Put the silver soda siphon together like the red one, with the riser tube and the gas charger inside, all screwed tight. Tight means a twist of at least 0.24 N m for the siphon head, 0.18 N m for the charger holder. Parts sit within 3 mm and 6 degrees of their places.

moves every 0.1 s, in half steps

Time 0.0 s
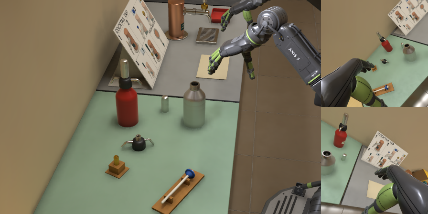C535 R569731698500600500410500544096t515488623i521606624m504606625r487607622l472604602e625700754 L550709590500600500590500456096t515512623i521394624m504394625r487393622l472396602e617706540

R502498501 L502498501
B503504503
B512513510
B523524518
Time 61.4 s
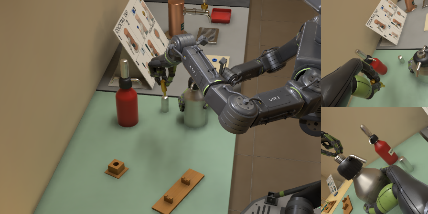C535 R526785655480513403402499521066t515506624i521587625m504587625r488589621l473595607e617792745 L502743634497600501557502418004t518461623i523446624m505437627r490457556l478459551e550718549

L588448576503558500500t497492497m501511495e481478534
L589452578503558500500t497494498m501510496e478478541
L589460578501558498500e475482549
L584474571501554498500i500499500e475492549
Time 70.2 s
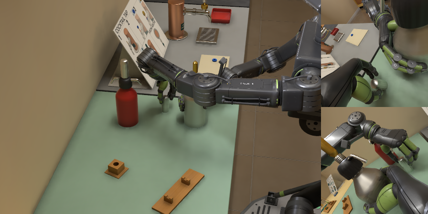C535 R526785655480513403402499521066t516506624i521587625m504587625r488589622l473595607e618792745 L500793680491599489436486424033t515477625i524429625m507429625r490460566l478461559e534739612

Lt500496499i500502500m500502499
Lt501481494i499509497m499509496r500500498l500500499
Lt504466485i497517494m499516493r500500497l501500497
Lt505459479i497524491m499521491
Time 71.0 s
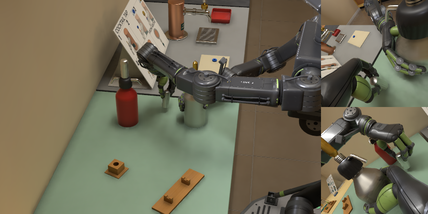C535 R526785655480513403402499521066t516506624i521587625m504587625r488589622l473595607e618792745 L500786680491599489436486424019t515469623i523434625m505436624r490460561l479461555e534736612

L503448500t504469486i498520493m500516493r500500497l501499498
L503474500t503472488i498518494m500514494l500499498
Lt502475490i497517494m500513494r500499498l500499498
Lt502477491i497515495m500512495
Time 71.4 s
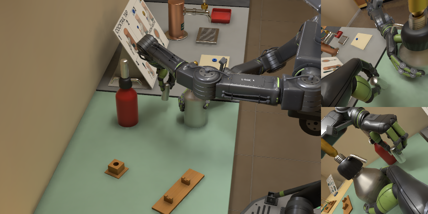C535 R526785655480513403402499521066t516506624i521587625m504587625r488589622l473595607e618792745 L500780680491599489436486424019t515469623i524434625m506436624r491460558l479459552e534733612

Lt502479493m500511496r499499498l500499499
Li498514496r499499499l500499499
Lt502477492
Lt502475491r500498499
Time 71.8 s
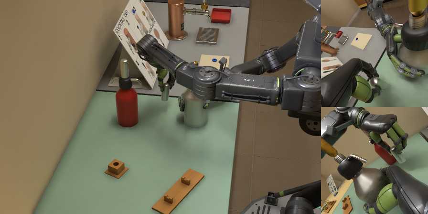C535 R526785655480513403402499521066t515506624i521587625m504587625r488589622l473595607e618792745 L500780680491599489436486424020t515471624i523435625m506436624r490459557l478458551e534733612

L501500498
hold
Lt502477492
hold
L506492499500498500500
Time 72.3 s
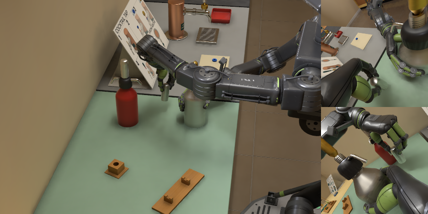C535 R526785655480513403402499521066t515506624i521587625m504587625r488589622l473595607e618792745 L500780680491599489436486424020t515470624i523434625m506436625r490457556l478458551e534733613

L515470507500486500500
L526444513502474501500e496470469
L533426516503466500500e497456465
L538414517501458498500e500456467
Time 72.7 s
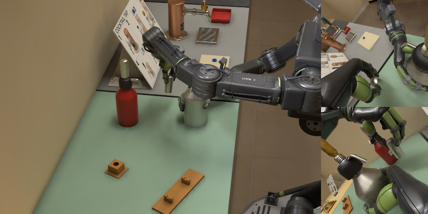C535 R526785655480513403402499521066t515506624i521587625m504587625r488589622l473595607e618792745 L505770682493599489450487414020t515470624i523434625m506436625r490457556l478458551e533727607

L542402521501450498500e503450474
L547396524502442497500e509436476
L550394524504438498500
L551394520503434500500
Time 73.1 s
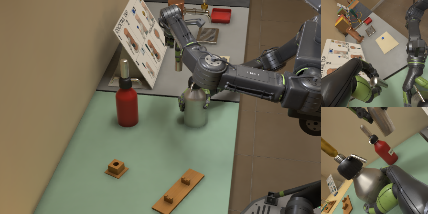C535 R526785655480513403402499521066t515506624i521587625m504587625r488589622l473595607e618792745 L515748688499599488490488401020t515470624i523434625m506436625r490457556l478458551e535713601

L549396515503430500500t502478493
L545402510504428498500e533414493
L540410504504426498500
L537418498503426500500
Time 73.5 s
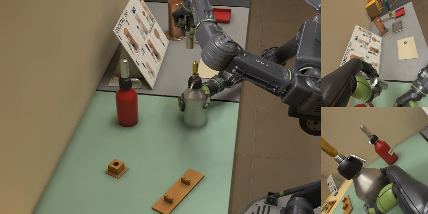C535 R526785655480513403402499521066t515506624i521587625m504587625r488589622l473595607e618791745 L524727690505600492542491410020t515471624i523435625m506436624r490457556l478458551e542695599

L533428493502426501500
L529438489502424501500e553430514
L525450484502424501500e554436515
L520458478503426502500e550448517
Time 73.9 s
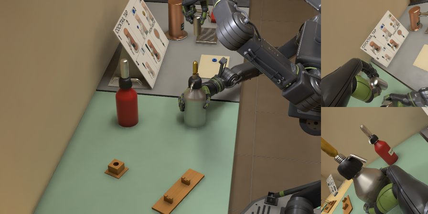C535 R526785655480513403402499521066t515506624i521587625m504587625r488589622l473595607e618791745 L531714688507600497584493447020t515471624i523435625m506436624r490457556l478458551e553680601

L512470471503426502500e545458517
L507482465502424501500e539466518
L503494457500424503500t501478492i499512496m499509496e533474516
L498504450500426503500e526480513
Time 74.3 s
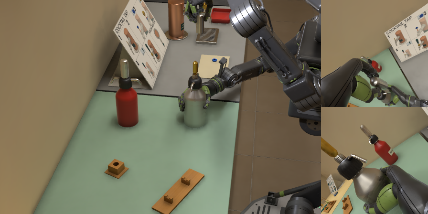C535 R526785655480513403402499521066t515506624i521587625m504587625r488589622l473595607e617791745 L532710681505600502600495502020t515471624i524435625m506436624r490457556l478458551e562672604

L493514444499426502500e518486509
L490522441498426503500e511492511
L490528444498426503500t503477492i498513496m500510495e506498512
L491528447499430502500e501502511
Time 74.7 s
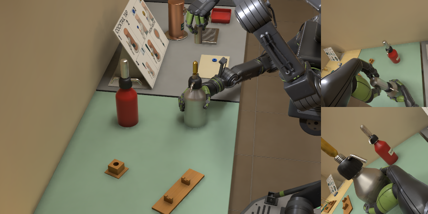C535 R526785655480513403402499521066t515506624i521587625m504587625r488589622l473595607e617791745 L530714669501600504583497555020t514471624i524435625m505436624r490457556l478458551e565670606

L493526454499440502500
L494526462499452502500
L495528473499466502500t503476491
L499528482497478500500
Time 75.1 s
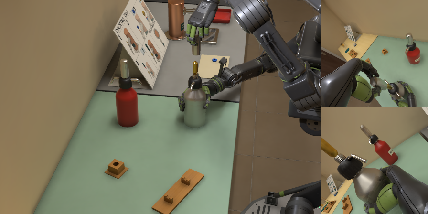C535 R526785655480513403402499521066t515506624i521587625m504587625r488589622l473595607e617792745 L528721661498600503557498582020t515471624i524435625m506436624r490457556l478458551e564671607

L500518490
L502504497500498500500t503476491i497514495m500511495
hold
hold
